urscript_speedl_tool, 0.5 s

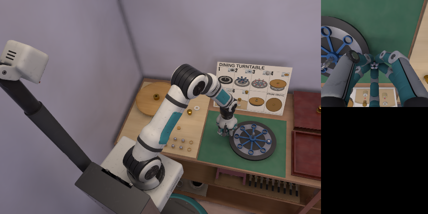R 163 1227 758, 0 100 0, -33 0 94, 15, tips 0 -16 145, 15 -5 145, 9 12 145, -9 12 145, -15 -5 145. Base. Camera 1352, -13 78 62, 99 17 0

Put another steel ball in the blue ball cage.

speedl(in_tool([-0.236, -0.046, -0.003, 0.00, 0.00, 0.00]), a=5)
rq_move(255)
set_thumb([0.000, 0.000, 0.000])
set_index([0.000, 0.000, 0.000])
set_middle([0.000, 0.000, 0.000])
set_ring([0.000, 0.000, 0.000])
set_little([0.000, 0.000, 0.000])
set_base([0.000, 0.000, 0.000])
